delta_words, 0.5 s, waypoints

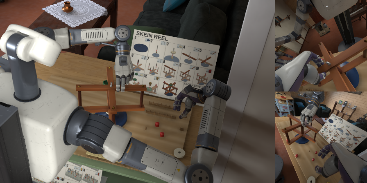R 220 996 1090, -33 94 -9, -25 0 97, 33, tips 15 23 125, 24 70 125, 6 70 125, -10 40 66, -21 39 60. L -20 1012 1252, 0 100 -2, -13 2 99, 20, tips 14 -30 124, 23 -65 126, 6 -65 125, -10 -43 56, -22 -42 51. Base. Camera 1928, 4 64 77, 100 -6 0

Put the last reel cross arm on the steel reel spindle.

R right 0 tipaway 0t500499500i500500500m500500500r500500499l500500500 L down 5 tipaway 1 close 15t502471488i498516494m499514494r501501501l501501501 B500500500
